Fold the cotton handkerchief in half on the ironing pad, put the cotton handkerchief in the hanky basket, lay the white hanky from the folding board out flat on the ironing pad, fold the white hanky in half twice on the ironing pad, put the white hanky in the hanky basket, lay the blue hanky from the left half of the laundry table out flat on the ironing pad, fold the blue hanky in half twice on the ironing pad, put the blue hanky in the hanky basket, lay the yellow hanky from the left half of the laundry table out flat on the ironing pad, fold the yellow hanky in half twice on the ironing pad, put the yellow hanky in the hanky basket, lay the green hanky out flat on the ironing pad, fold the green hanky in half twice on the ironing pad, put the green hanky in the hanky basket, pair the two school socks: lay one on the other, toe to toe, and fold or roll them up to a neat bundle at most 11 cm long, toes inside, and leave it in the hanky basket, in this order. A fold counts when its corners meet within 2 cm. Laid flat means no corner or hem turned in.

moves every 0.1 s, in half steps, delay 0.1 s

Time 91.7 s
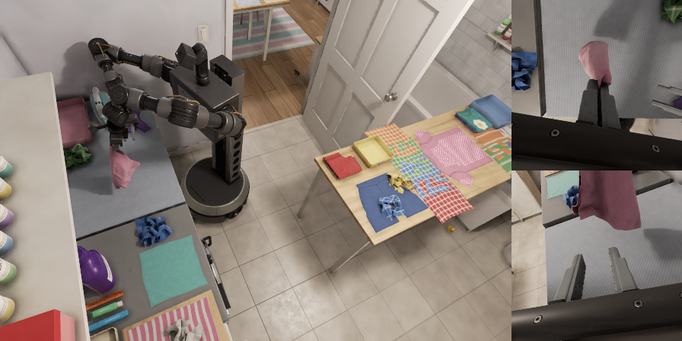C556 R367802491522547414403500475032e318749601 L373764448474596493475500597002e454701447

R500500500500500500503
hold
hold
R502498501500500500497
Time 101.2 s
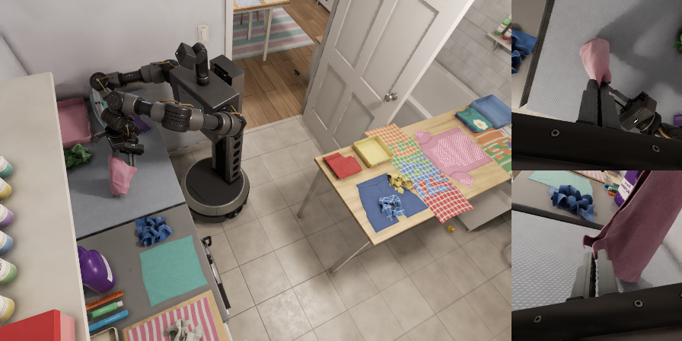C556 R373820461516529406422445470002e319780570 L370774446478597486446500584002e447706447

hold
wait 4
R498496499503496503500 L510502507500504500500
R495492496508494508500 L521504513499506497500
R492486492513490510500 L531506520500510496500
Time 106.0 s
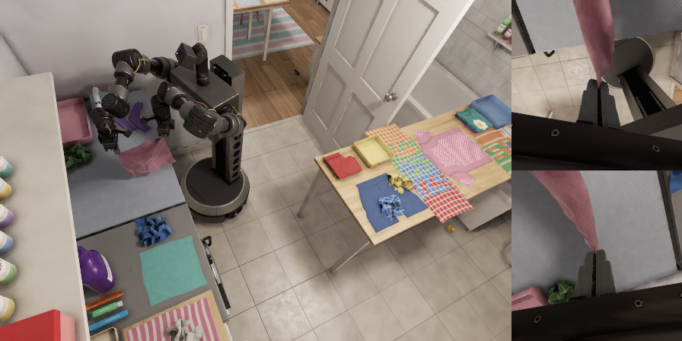C556 R369778453500600500520500402002e384704522 L423778478500600500495500600002e471699436

hold
hold
hold
hold
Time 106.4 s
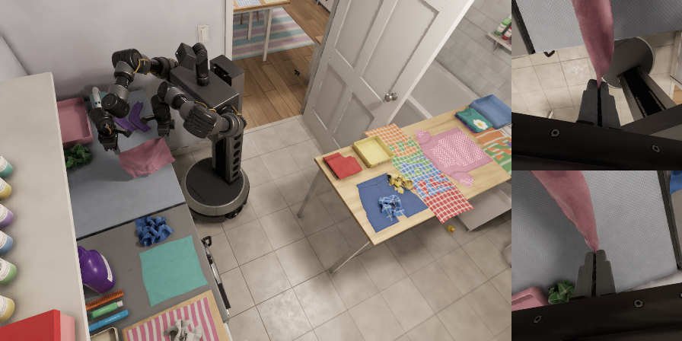C556 R369778453500600500520500402002e384704522 L423778478500600500495500600002e471699436

hold
hold
hold
hold
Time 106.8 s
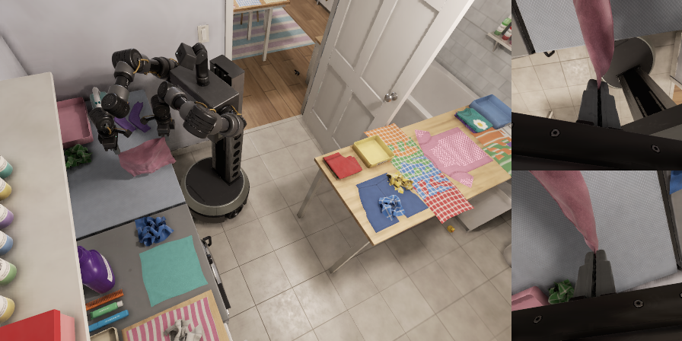C556 R369778453500600500520500402002e384704522 L423778478500600500495500600002e471699436

hold
hold
hold
hold
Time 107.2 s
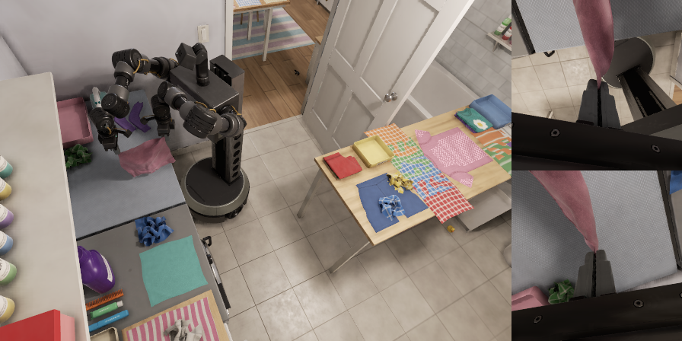C556 R369778453500600500520500402002e384704522 L423778478500600500495500600002e471699436

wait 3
R499500502 L499498502500502500500
R497500503 L498500504
R494500508 L494502508500504500500
R490500513 L489504515500504500500
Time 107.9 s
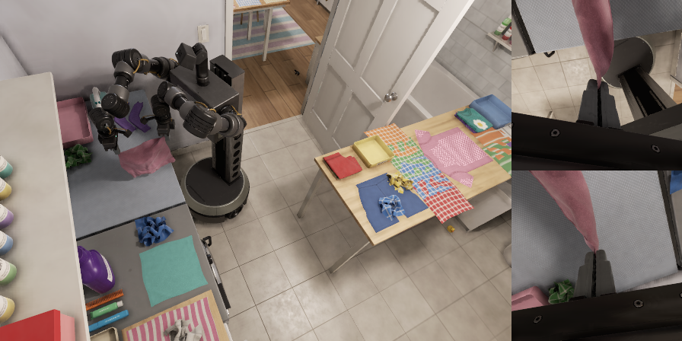C556 R369778454500600500520500402002e383704523 L422778478500600500496500600002e470699437

R483502521 L484504523500508500500e479494519
R477504529 L479506530500510500500
R470504540 L471508538500514500500
R466504544 L468510545500516500500
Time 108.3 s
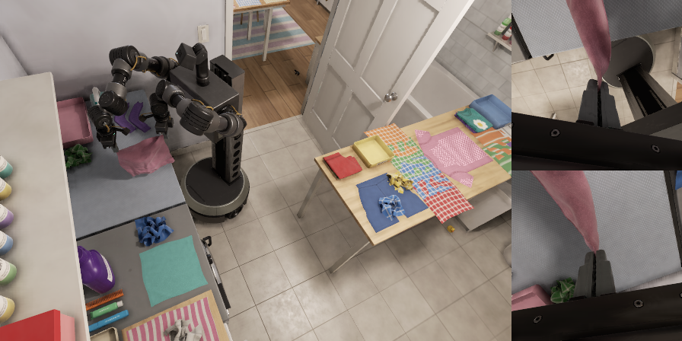C556 R366778457500600500520500402002e380702526 L420779482500600500501500600002e466698440

R462504549 L464512550500518500500
R459504552 L460514553500520500500
R457504556 L459514556500522500500
R457506556 L459514556499520502500
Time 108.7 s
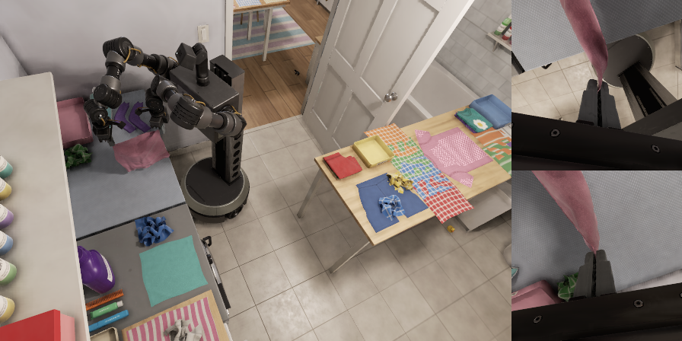C556 R357779469500600499520500402002e371698537 L411782493500600500515500599002e453699450

R460506553 L462512554499520502500e458502548
R463504545 L465512546500518500500e466500544
R468502539 L470510540502514501500
R473502532 L476508531502512501500
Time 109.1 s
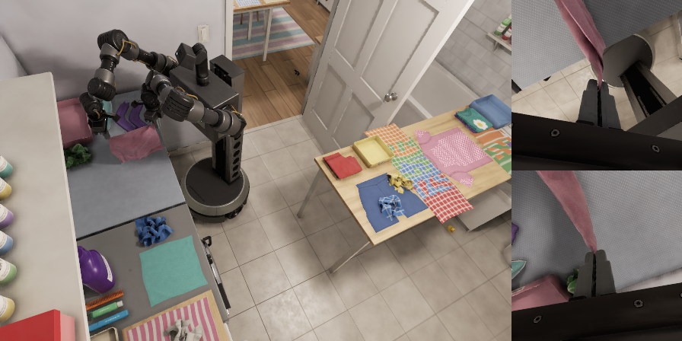C556 R350780478500600500520500402002e366696543 L404784503500600499528501596002e446699457

R481502525 L482506523500510500500
R489502517 L486504518500508500500
R493500510 L493502512
R497500503 L498502504
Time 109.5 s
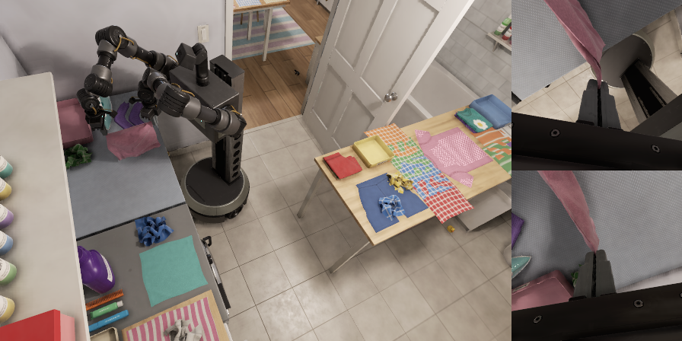C556 R346781483500600500520500402002e363696548 L400785508500600499534500594002e442700463

R502508496 L502508494
R507516490 L507516490
R510526482 L509526484
R509532478 L509532478
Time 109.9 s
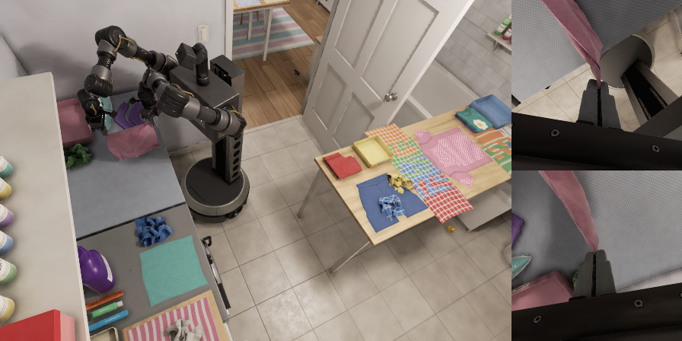C556 R346782483500600500520500402002e362696547 L400787508500600500535500594002e441701462

R510534476 L511534474
R511532474 L513532475
R514530473 L515530474
R516528472 L514526471
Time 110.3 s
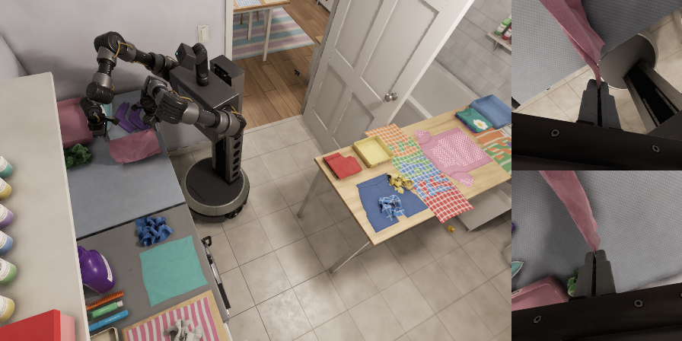C556 R348789478500600500520500402002e362700542 L402794503500600500535500594002e440705457

R517524470 L515524469
R516524468 L516524468
R516524468 L516524468e511508474
R516526468 L516524468
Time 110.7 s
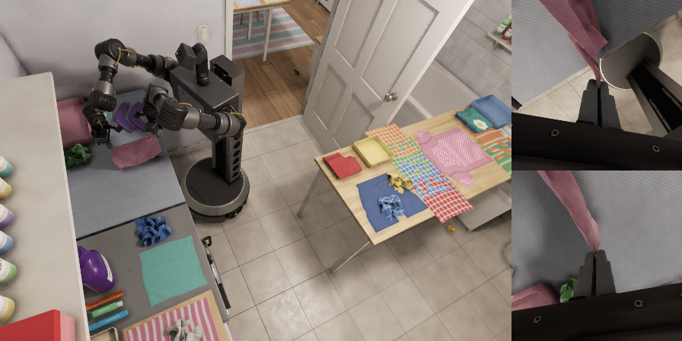C556 R351795472500600500520500402002e363705536 L405799497500600500535500594002e442709450

R515526469 L516524468
R515524469 L515524469
R516524468 L515524469
R515524469 L515524469
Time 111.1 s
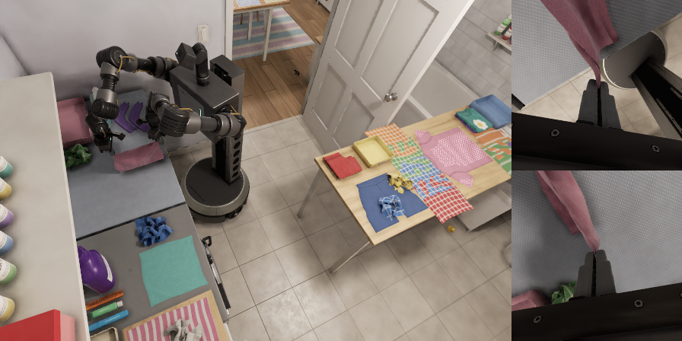C556 R354800466500600500520500402002e365709529 L408804491500600500535500594002e444711445

R515526469 L515524469
R515526469 L516526468
R516526468 L516524468
R516524468 L515524469
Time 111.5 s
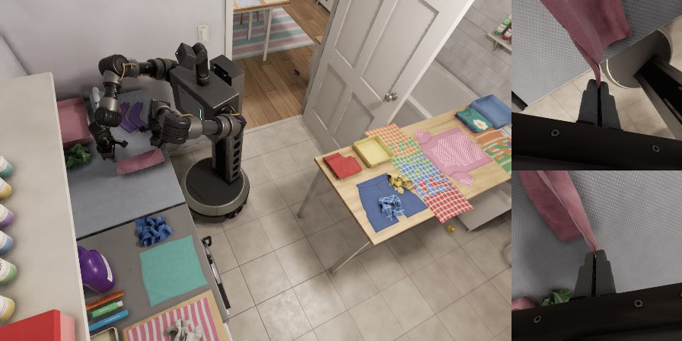C556 R357805459500600500520500402002e367715523 L411810484500600500535500594002e446715439

R515526469 L515524469
R514526471 L515524469
R514526471 L515524469
R515524469 L515526469
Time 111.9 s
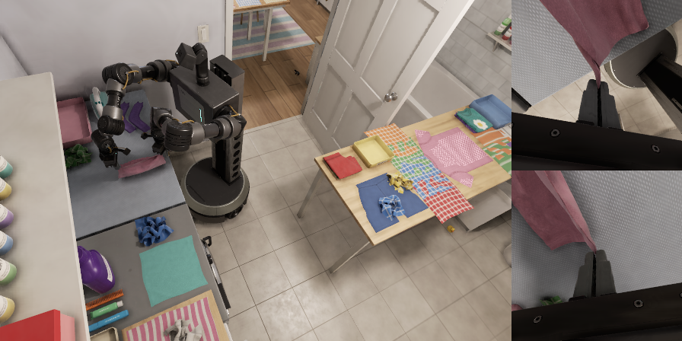C556 R360811453500600500520500402002e371721516 L414815478500600500535500594002e449719433

R515526469 L513524469e515516480
R515524469 L515524469e517512481
R514524471 L514522471
R513520475 L513520475
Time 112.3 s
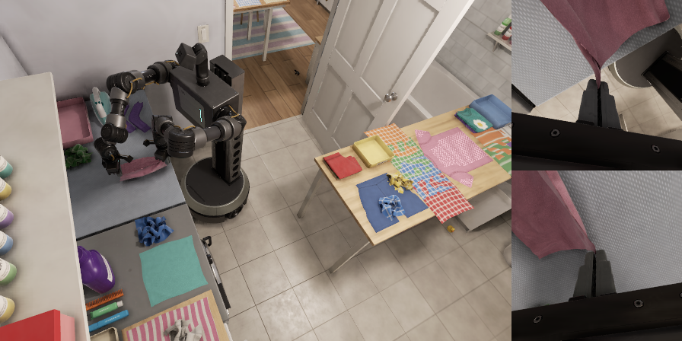C556 R364816445500600500520500402002e376729509 L418821470500600500535500594002e453723427

R508516482 L510514482
R505510487 L505510487
R502504494 L502504494
hold
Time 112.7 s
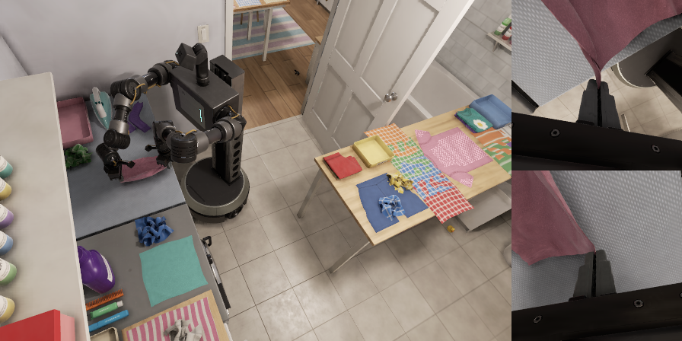C556 R365819442500600500520500402002e378732507 L419823467500600500535500594002e454725425

hold
hold
hold
R497502507498500499500 L497502507
R494504515496498498500 L495504513
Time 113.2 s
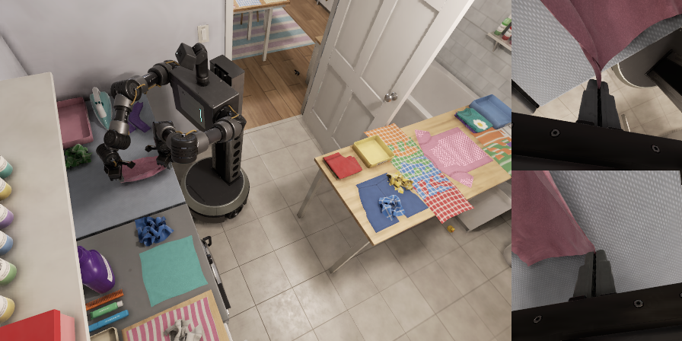C556 R365819442500600500520500402002e378732507 L419823467500600500535500594002e454725425

R489506521494498498500 L492504518500498500500
R488504523495498496500 L489502521
R488504523495498496500 L488502523500498500500
R489504526494498498500 L490502524500498500500
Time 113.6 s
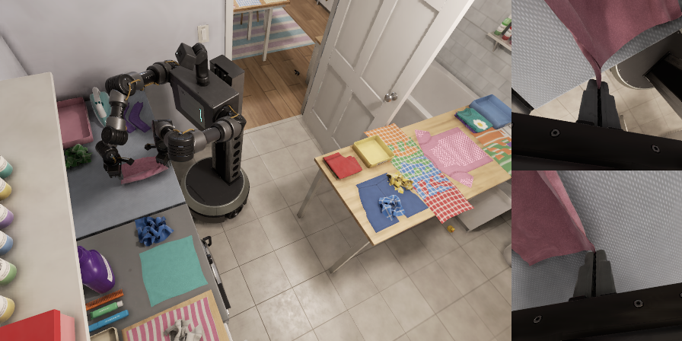C556 R363820446502600496521496402002e372730511 L418824470500600500534500594002e451726427

R488504528493498497500 L489502526500496500500
R488502529493498497500 L486502529
R484504532493498497500 L485502531500496500500
R484506532493496497500 L485504531
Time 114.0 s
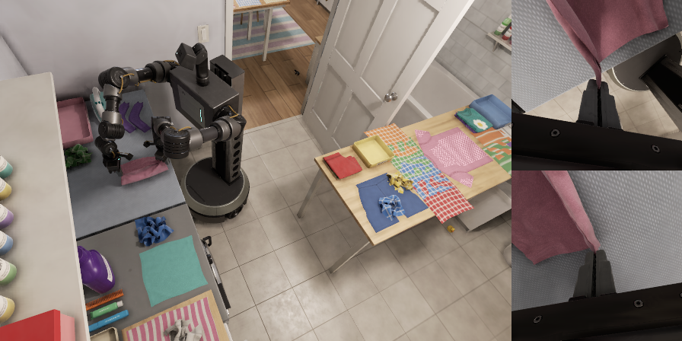C556 R361821451504600491523491403002e364726517 L415825476500600500532500595002e446726430

R484508532493496497500 L485506531500496500500
R483510534491498496500 L487508531
R483514534491498496500 L487510531499496502500
R483516534491498496500 L484512532
